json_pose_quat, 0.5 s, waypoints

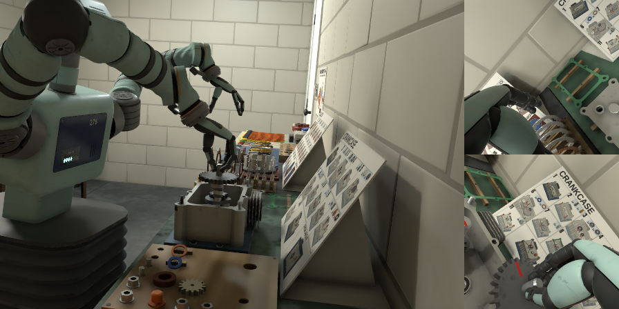R 478 -16 1047, 5 1 -100, 91 41 5, 5, tips 14 29 105, 20 48 106, 4 46 105. L 353 424 1132, 0 0 -100, -99 -16 0, 81, tips 13 10 103, 18 -89 104, 3 -90 105. Camera 741 -872 1241, -26 95 -18, 96 28 6
{"right": {"position": [0.478, -0.016, 1.047], "rotation": [0.016, 0.542, 0.840, 0.018], "gripper": 0.005, "thumb": [0.014, 0.029, 0.105], "index": [0.020, 0.048, 0.106], "middle": [0.004, 0.046, 0.105]}, "left": {"position": [0.353, 0.424, 1.132], "rotation": [0.001, 0.760, -0.649, 0.001], "gripper": 0.081, "thumb": [0.013, 0.010, 0.103], "index": [0.018, -0.089, 0.104], "middle": [0.003, -0.090, 0.105]}}

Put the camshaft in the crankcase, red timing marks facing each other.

{"right": {"position": [0.449, 0.041, 1.005], "rotation": [0.013, 0.462, 0.887, 0.023], "gripper": 0.000, "thumb": [0.017, 0.045, 0.099], "index": [0.017, 0.034, 0.100], "middle": [0.004, 0.043, 0.104]}}
